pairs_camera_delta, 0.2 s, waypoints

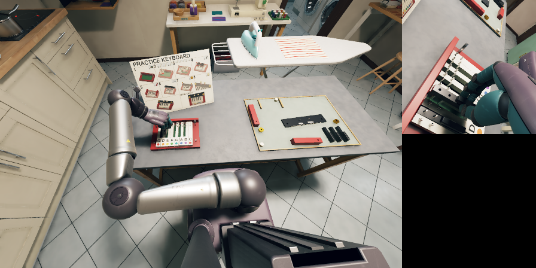R -185 -40 688, 5 52 85, 100 -6 -2, 6, tips 15 37 125, 23 58 125, 7 58 125, -10 43 56, -22 42 51. Base. Head -4 60. Camera 666, 0 -50 -87

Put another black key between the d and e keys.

position x=+0 y=+8 z=+9 rotation rx=+0.5 ry=-0.8 rz=+0.1 grip=-6 thumb thumb_x=+2 thumb_y=+13 thumb_z=-4 index index_x=-1 index_y=-8 index_z=-3 middle middle_x=-1 middle_y=-6 middle_z=-3 ring ring_x=+0 ring_y=+0 ring_z=+0 little little_x=+0 little_y=+0 little_z=+0 | base forward=+0 left=+0 turn_left=+0.0
